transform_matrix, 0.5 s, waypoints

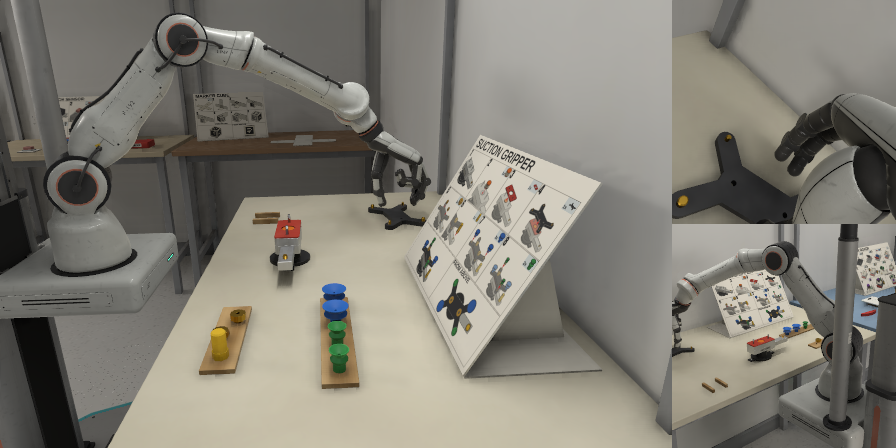R 766 267 908, 0 0 -100, 98 19 0, 67, tips 22 24 177, 33 117 178, 9 109 178, -14 57 94, -30 55 84. Base. Camera 559 -977 1253, 3 95 -31, 100 -4 -2
matrix: -0.186 0.983 0.002 0.766 0.983 0.186 0.000 0.267 0.000 0.002 -1.000 0.908; gripper: 0.067; thumb: 0.022 0.024 0.177; index: 0.033 0.117 0.178; middle: 0.009 0.109 0.178; ring: -0.014 0.057 0.094; little: -0.030 0.055 0.084
base: 0.000 0.000 0.000

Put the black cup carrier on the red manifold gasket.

matrix: -0.185 0.983 0.004 0.765 0.983 0.185 0.002 0.271 0.001 0.004 -1.000 0.869; gripper: 0.059; thumb: 0.022 0.029 0.176; index: 0.033 0.107 0.178; middle: 0.009 0.106 0.178; ring: -0.014 0.057 0.093
